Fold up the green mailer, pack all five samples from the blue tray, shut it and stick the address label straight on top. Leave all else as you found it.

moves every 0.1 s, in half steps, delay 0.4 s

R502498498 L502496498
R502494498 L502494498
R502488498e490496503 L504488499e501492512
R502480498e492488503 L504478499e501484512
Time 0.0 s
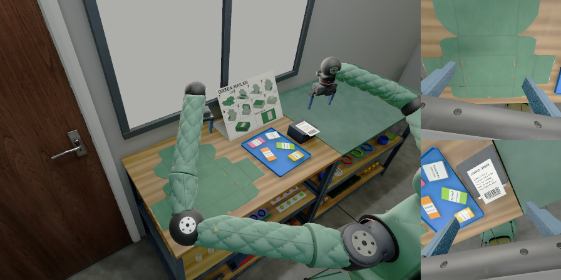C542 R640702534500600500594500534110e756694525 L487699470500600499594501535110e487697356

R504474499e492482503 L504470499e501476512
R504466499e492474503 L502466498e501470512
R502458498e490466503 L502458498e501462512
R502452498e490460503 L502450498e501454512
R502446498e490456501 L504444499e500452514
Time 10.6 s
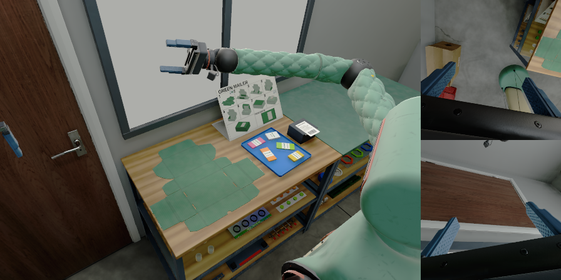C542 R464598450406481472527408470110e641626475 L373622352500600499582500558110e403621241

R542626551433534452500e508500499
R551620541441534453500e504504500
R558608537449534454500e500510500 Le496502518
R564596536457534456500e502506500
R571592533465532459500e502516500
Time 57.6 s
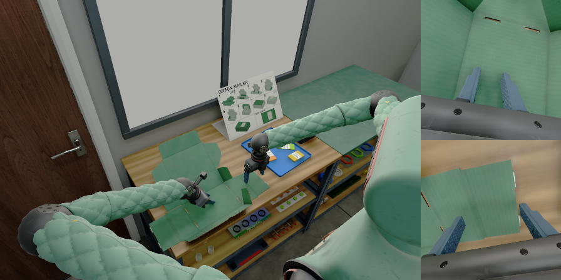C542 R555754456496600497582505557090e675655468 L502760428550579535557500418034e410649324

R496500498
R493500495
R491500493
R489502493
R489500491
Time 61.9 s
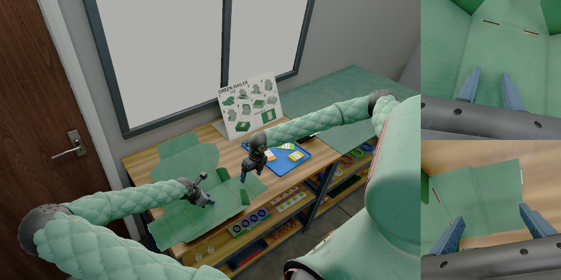C542 R550751453494600496582508557090e672655469 L502760428550579535557500418034e410649324

R498520498e481510504
R498510498e485504504
Re485500504
R497500496
R493500493
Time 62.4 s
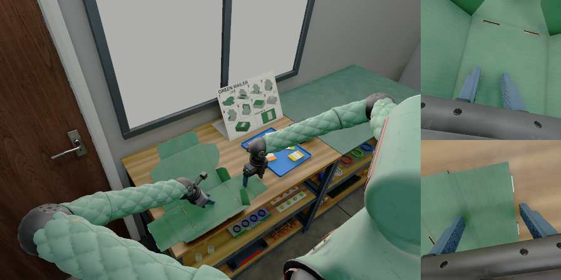C542 R554761455497600497582504557090e672659469 L502760428550579535557500418034e410649324

R491500491
R491498491
R493492491
R495486493
R493476493
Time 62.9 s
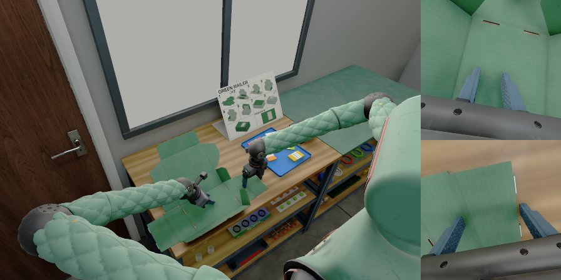C542 R553761455497600498582503557090e670658469 L502760428550579535557500418034e410649324

R489468491
R484464486
R484466486
R498492498
R515518510
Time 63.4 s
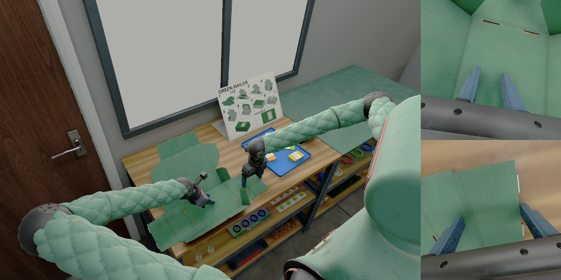C542 R552758454498600498582503557091e670658470 L502760428550579534557500418034e410649324

R517530512
R511528505
R502518498
R495510493
R489502489e475500507
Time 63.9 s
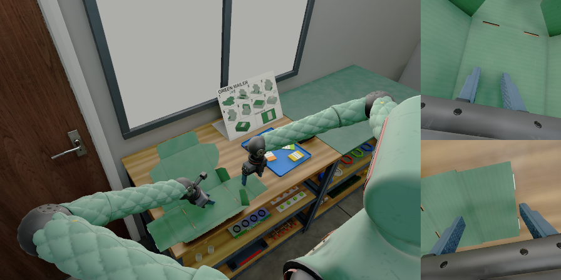C542 R552757455497600498582504557090e671657469 L502760428550579535557500418034e410649324

R487494488e477498507
R489478491498500504500
R489464491495500509500
R484456486492500513500
R480458483490500513500
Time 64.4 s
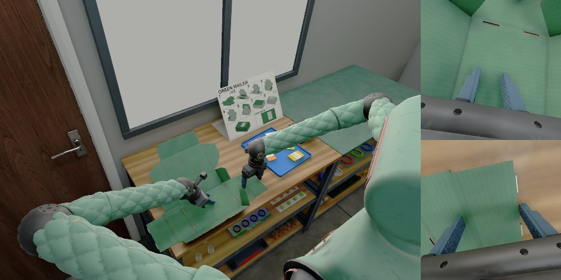C542 R552761454497600498582504557091e670659469 L502760428550579535557500418034e410649324

R474460481490500515500
R478466485492500513500
R481472488495500509500
R485482488495500505500
R491492491
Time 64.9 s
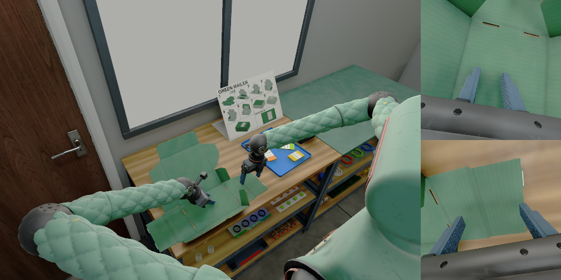C542 R548752452489599492582514556090e673657469 L502760428550579535557500418034e410649324

hold
hold
hold
R519506510505500495500e494492503 L502510498
R540516523510500487500
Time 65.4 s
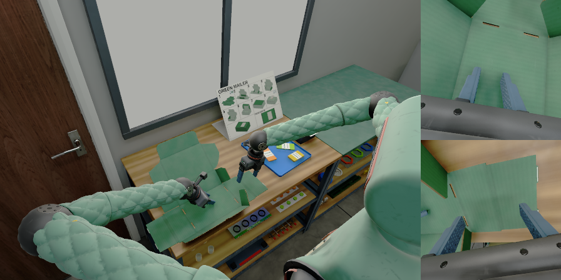C542 R545748449483598488581521555090e674657469 L502760428550579535557500418034e410649324

R545526528510500485500 L502512498
R535534524510500485500
R522538515510500487500
R510536503507500491500
R502534498
R498528498
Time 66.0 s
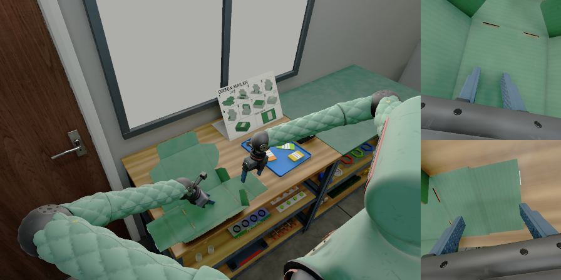C542 R551751454489599493582513556090e675655468 L502760428550579535557500418034e410649324

R495514495
R493504491
R489504489500500500500
R487504488
R487502490
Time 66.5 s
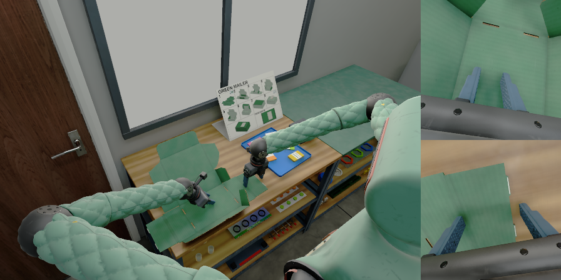C542 R554761456496600498582504556090e672659469 L502760428551579535557500418034e410650324

R487502490e477504505
R489498491e481498506
R491492491
R491484491
R491476491
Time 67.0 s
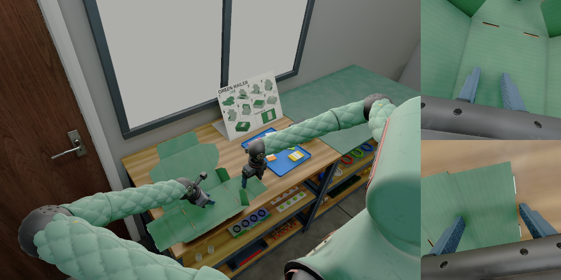C542 R552761454497600498583503556090e669660469 L502760428550579535557500418034e410650324

R489472489
R487472488
R484472486
R482472486
R480472483
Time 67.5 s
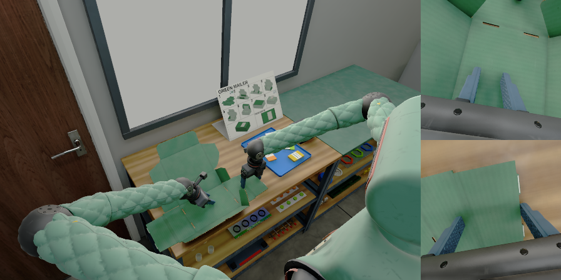C542 R551759454498600498583503556092e668658470 L502760428550579535556500417034e410650324

R480476483
R482484486
hold
hold
hold
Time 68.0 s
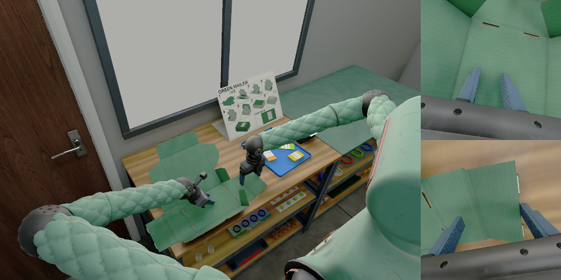C542 R549752452499600499583502556092e667656471 L502760428550579534556500417034e410650324

R483494488
R480490485
R499502496
R527518513e531506492
R538528521498500504500e531508490
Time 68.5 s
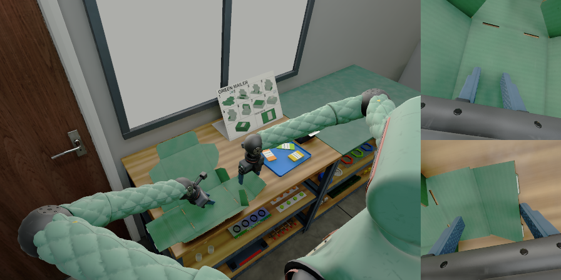C542 R548750452499600499583501556092e666655471 L502760428550579535556500417034e410650324

R532532518e521510493
R519532510
R508532503
R500528498
R499520496
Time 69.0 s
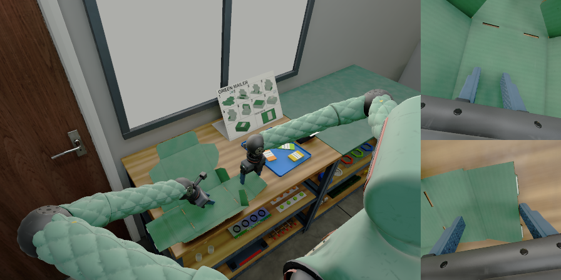C542 R551753453498600498583503556090e670656470 L502760428551579535556500417034e410650324

R499510496
hold
hold
R489496495
R479494489
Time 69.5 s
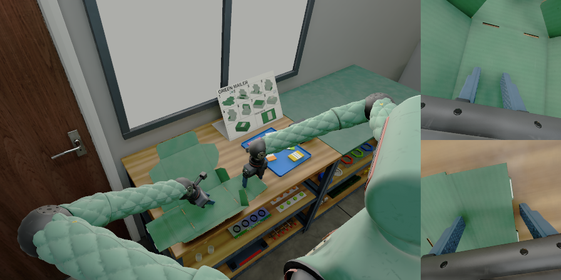C542 R553761455497600498583504556090e671659469 L502760428550579535556500417034e410649324

R479494487
R485494488
R485482488497500506500
R483470488493500511500e506492501
R484464486490500513500e510492499
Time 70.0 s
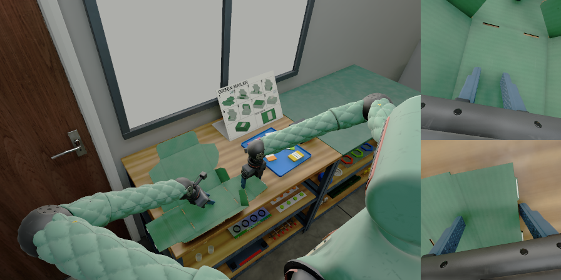C542 R551761454497600498583504556090e668660470 L502760428550579535556500417034e410649324

R480462483490500515500e512496497
R478464481490498515500e508500497
R476468481492498513500e502498500
R476472483495500511500
R478478485495500507500
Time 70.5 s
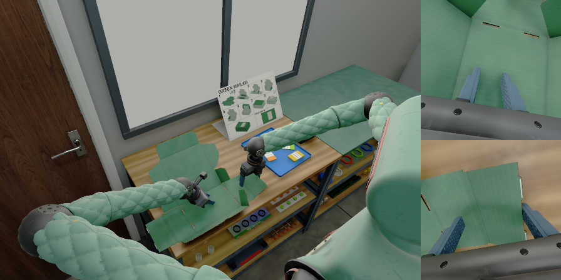C542 R549756453492600495583509555092e670658470 L502760428550579534556500417034e410649324

R487486488
hold
hold
hold
R493504491495500507500
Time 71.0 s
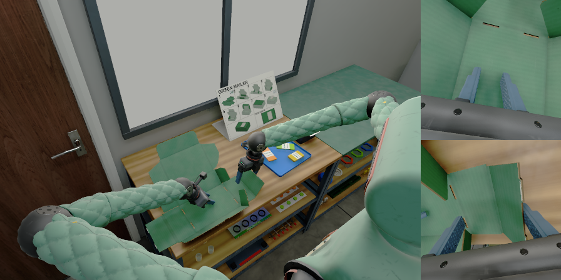C542 R543748449483598489581520555090e671656469 L502760428550579535556500417034e410650324

R485510488492500513500
R482522486493500511500
R480534483 L504512499500500500500
R480538485
R481530490500500502500
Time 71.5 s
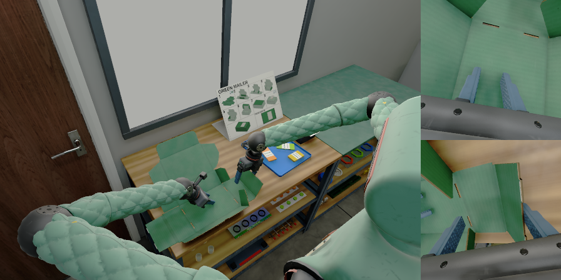C542 R542748448480597486580525555090e672657469 L502760428550579535556500417034e410650324

R487502492498500504500
R493474495498500504500e494492503
R491456493497500506500e498484504
R487452488495500507500
R477448489495500507500
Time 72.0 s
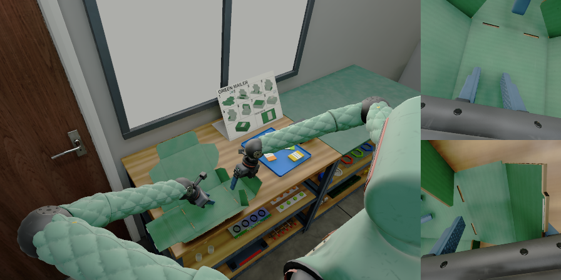C542 R537757445475595483579530554090e669663469 L502760428551579535556500417034e410650324

R469448492495500505500
R459452491498500504500
R454462484
R446468479e440494515
R440474477e436498514
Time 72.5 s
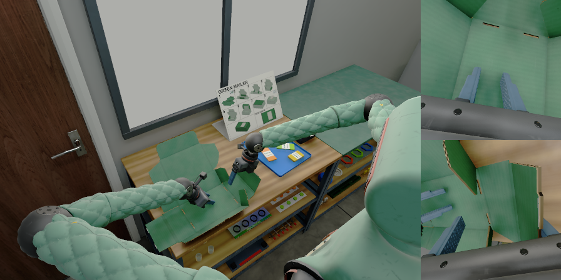C542 R533745443470593479577537552090e670660469 L502760428551579535556500417034e410650323

R441482471e432504512
R448492465e437510508
R454500464e441512507
R462508467e449516504
R465514470e451518502
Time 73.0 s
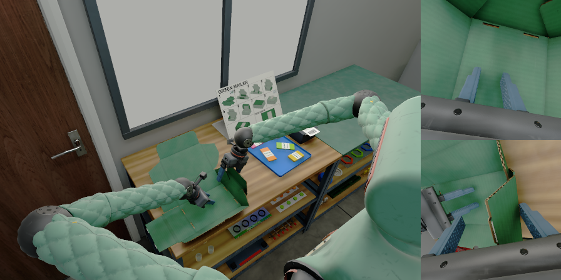C542 R519736439469593479577537552090e658658472 L502760428551579535556500417034e410650324

R475514477
R514502502500500498500
R557490527503500494500
R583486542507500489500e559474497 L506512499
R589482543512500483500e549464498 L502504496
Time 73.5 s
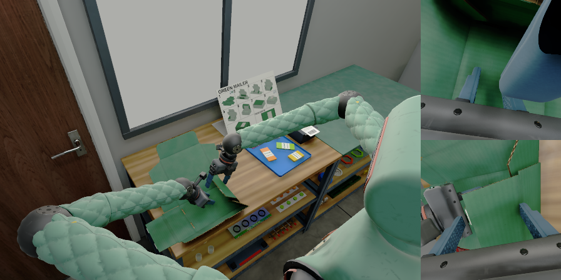C542 R508738431469593479577537552090e644659474 L502760428551579535556500417034e410650324

R573450531517500476500e522450503 L488466480e492484483
R549424508522502472500e487440506 L470424462e476462449
R508426471530502482500 L458404445e471450426
R471452440539502497500 L458416428
R452496432541502507500 L461426423
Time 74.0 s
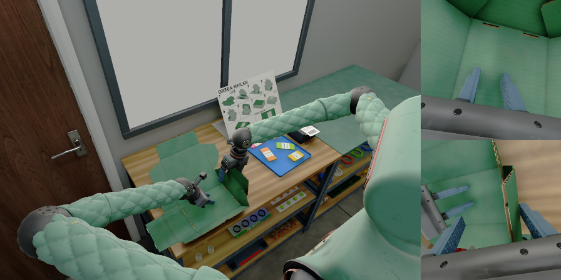C542 R525735439479597486580525554090e655654473 L502759428551579535556500417034e409650323

R449540437539502513500 L464432417
R461576457527500511500 L472446416e482482401
R475598475515500506500e436564494 L481458411500500500500e488486400
R489606489508500503500e461564493 L493472408500500498500e492498404
R499598496e481560492 L505486408e495506413
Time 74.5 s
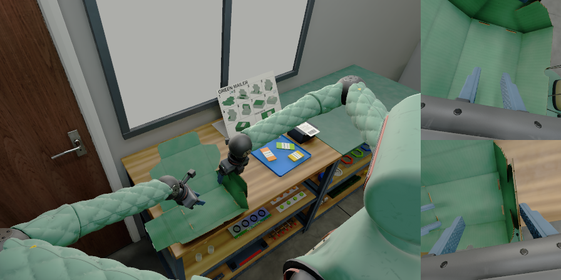C542 R521725429485597518583503556090e641644476 L491737411550579535557501418034e402637301

R500504500500500502500 L505502523500500502500e502508534
R498502500
hold
hold
hold
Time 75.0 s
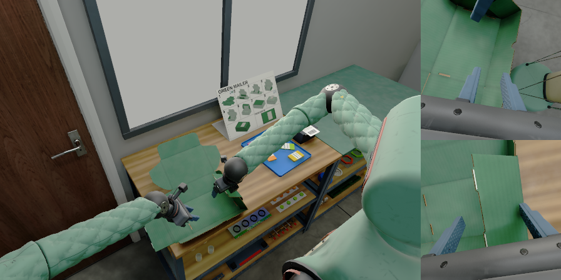C542 R517738424482594529583499556090e628653475 L487729389551578536557500418034e399633273

hold
hold
hold
hold
hold
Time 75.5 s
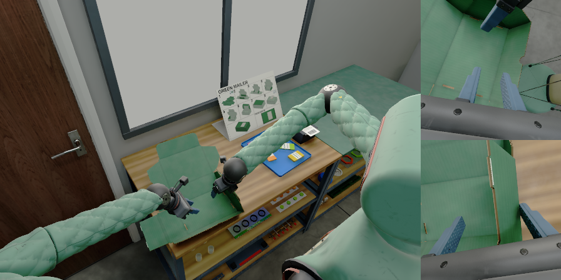C542 R516738424481594528583499556090e627653475 L487730397550579536557501418034e399633280

hold
hold
R517490506502510496460
R533484514505522493460
R538482517507526491460
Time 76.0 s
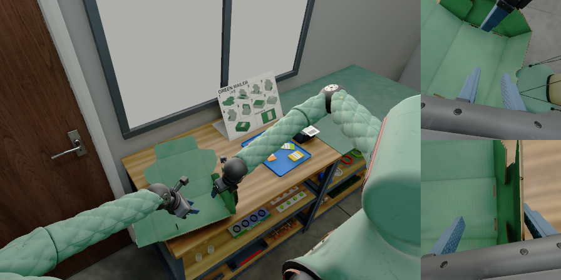C542 R516738424481594528583500556090e627653475 L487730397550579535557501418034e399633281

R538484515507524491460
R525490507503514494460
R510496501500504498465
hold
R504498502
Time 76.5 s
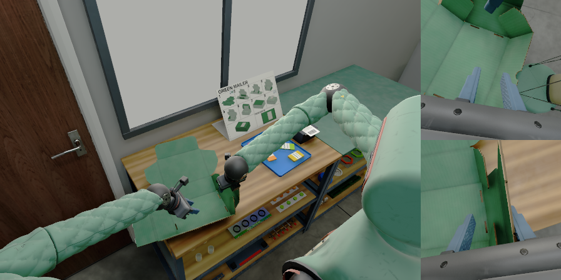C542 R522735427491594534590493543043e628652475 L487730397550579536557501418034e399633281

R512498518500496500500
R520498533500490500500e536484502
R526500537500488500500
R526498537502488500500
R523498539502488500500
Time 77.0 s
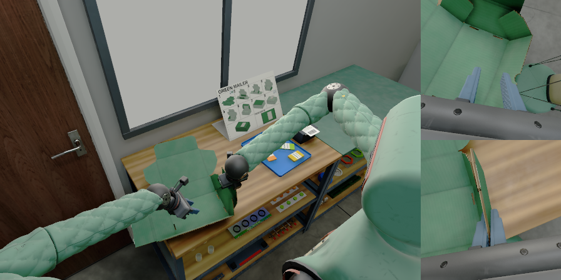C542 R524735428494594535591491540003e629652475 L487730397550579536557501418034e399633281

R521498539500490500500
R522498537500490500500
R520498535502490500500
R513498522502494500500
R505498505500498500500
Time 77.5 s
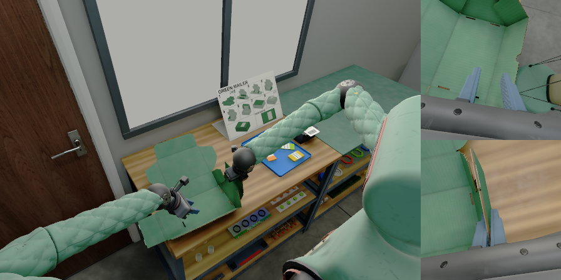C542 R530735439490594534586491550002e641648475 L487730397550579536557501418034e399633281

hold
hold
hold
hold
R506498501
hold
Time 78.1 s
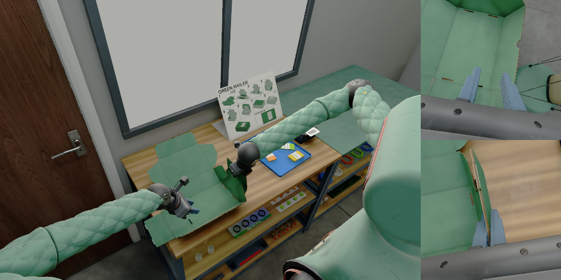C542 R533735445488594533583491555002e650647475 L487730397550579535557501418034e399633281

hold
hold
R502496500500500500540
R502496500500500500540e492496501
R502498498500500500540
R502498498500500500540
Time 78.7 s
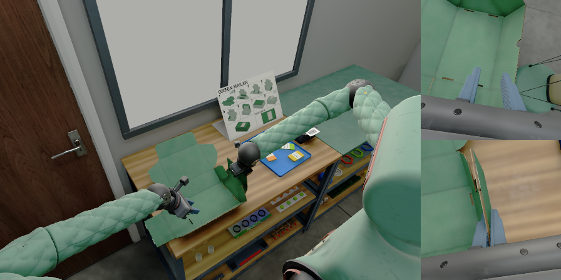C542 R533735445488594533583491555002e650647475 L487730397550579535557501418034e399633281

R502498498500500500540
R502496500500500500523
hold
hold
R504482497
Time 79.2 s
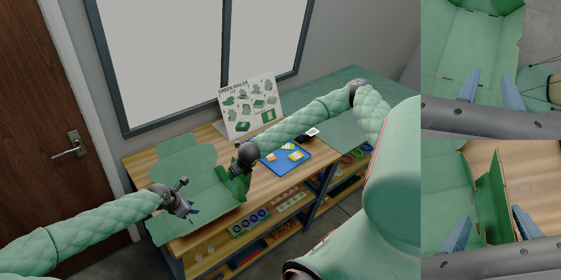C542 R533735445488594533583491555078e650646475 L487730397550579535557501418034e399633281

R511454493
R514428488500500504500e520470498
R514416482495500509500e537466496
R495426471493500511500e514472500
R466450451493500509500e463490508
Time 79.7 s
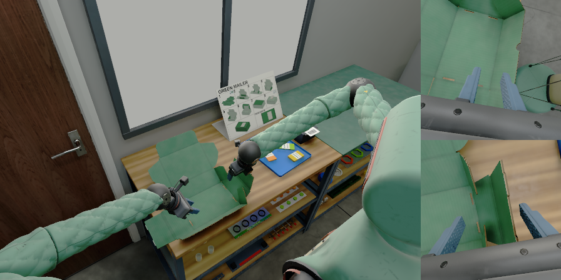C542 R534733445488594533583491555090e650646475 L487730397550579535557501418034e399633281

R437472438495500507500e418500512
R424492432e392506511
R425518438e384518506 L500500480
R438546450 L501504446500500498500
R461574469 L504506422502502498500
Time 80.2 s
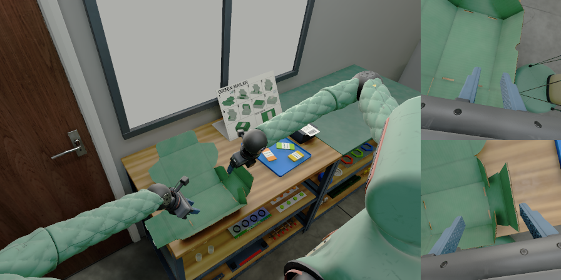C542 R530715436480594529583500555090e653638475 L488730397550579536557501418034e399633280

R487598488500500500500e466566496 L508506416502502498500e499516429
R501608504e487566494 L510502421500502498500
R505610509e491566493 L507498422500502498500e506530414
R503602506e487562490 L504498438500502498500e505538422
R498582500e489552493 L500500470
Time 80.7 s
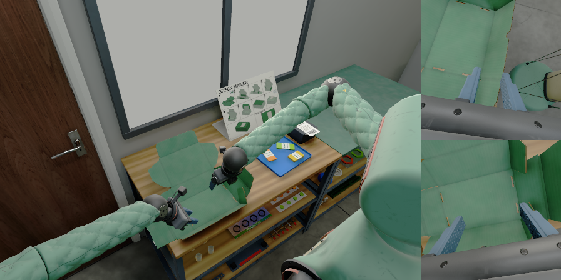C542 R514728424480594528583501555090e628645476 L487732385551578536556501417034e398635270

R498564498e489542493
R502544498e493528495
R504524500e494516497
R504516499e494514497
R502508496e494510497
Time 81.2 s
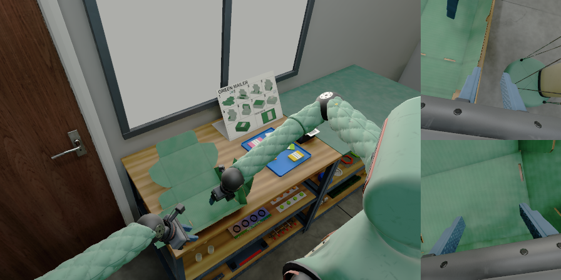C542 R514755425480594528583501555090e625661474 L487732370553577536555501417034e400640251

R502506496e498506500
hold
hold
hold
hold
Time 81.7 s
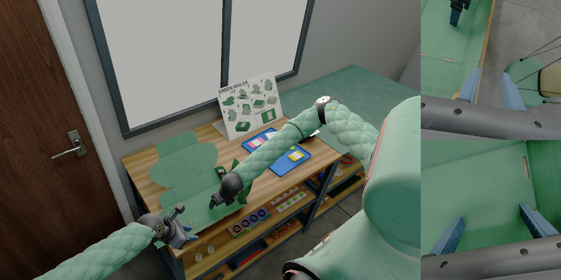C542 R514760425480594529583501555090e624665473 L487732370553577536555500417034e400640251

hold
L508496501
hold
hold
hold
L494532479500500500466
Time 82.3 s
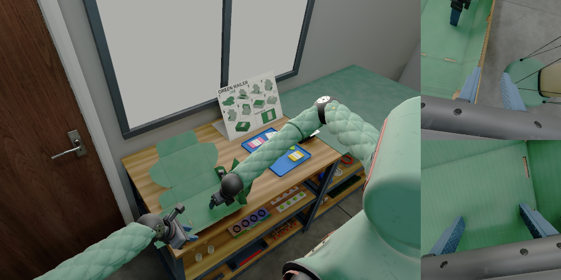C542 R514760425480594529583501555090e624665473 L487732370553577536555500417034e400640251

L485566462
L484580468
L487574490e497526522
L492560517e494520550
L494544534e493518558
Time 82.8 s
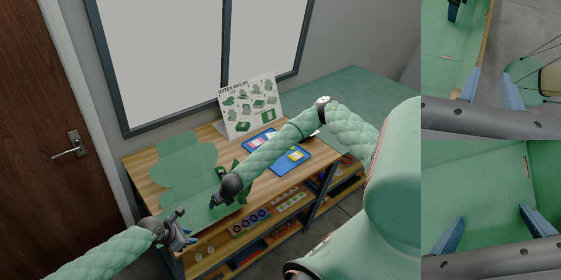C542 R514760425480594529583501555090e623665473 L487737368553577535555500417028e400641250

L496518530e495510542
L495494522e497500524
L488474529
L487466541
L493466554
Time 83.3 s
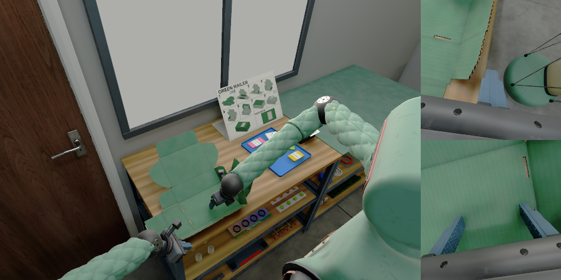C542 R514760425480594529583501555090e624665473 L483754370553577535555500417000e400648255

L498470564e495494558
L497482570e496494568
L499494570
L514506566
L531512560
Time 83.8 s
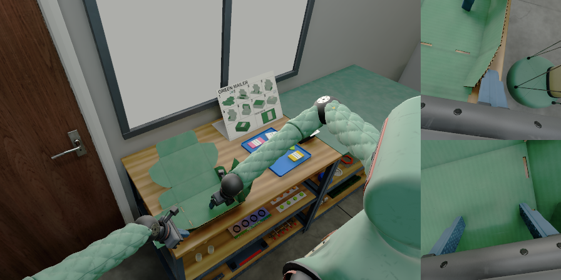C542 R514760425480594529583501555090e624665473 L480747381553577535555500417000e399646261

L551512541e506508579
L568510522e509502578
L568508506e507502559
L551502496e505502539
L519466490e500490502
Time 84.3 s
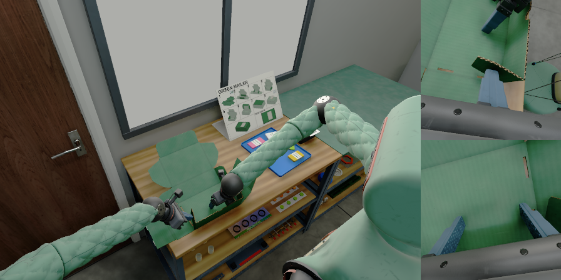C542 R514760425480594529583501555090e624665473 L483748398553577535555500417000e399647280

L487430488e494474467
L450414500e492470449
L426420515502500500500e494480449
L404446527e495496455
L392472529504498502500e498514464
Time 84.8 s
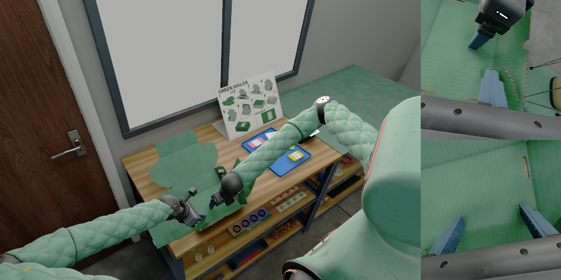C542 R514760425480594529583501555090e623665473 L494745399553577536555500417000e400645291

L384490526505498505500e499518472
L382500526505498505500e500522482
L387512537e501530506
L401526548e502536532
L414538560498500498500e505540561
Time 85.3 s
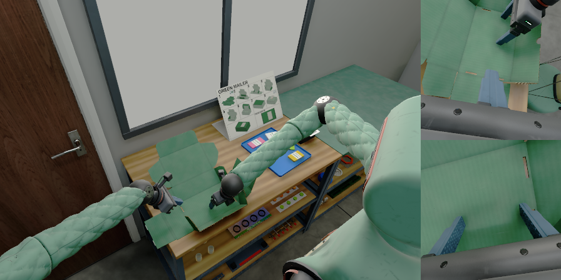C542 R514760425480594529583501555090e623665473 L470731404552577538556503417000e398639276

L423548569496500498500e508546582
L441554569494502499500e511544588
L460560568496502500500e516552597
L502562553498500500500e518552583
L541558531e517542562
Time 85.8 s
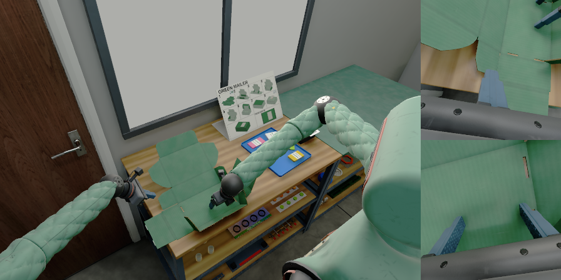C542 R514760425480594529583501555090e624665473 L441738417552576538556503417000e399646278

L557550511e513532544
L553536498e509524527
L533512492
L520492488
L518466486
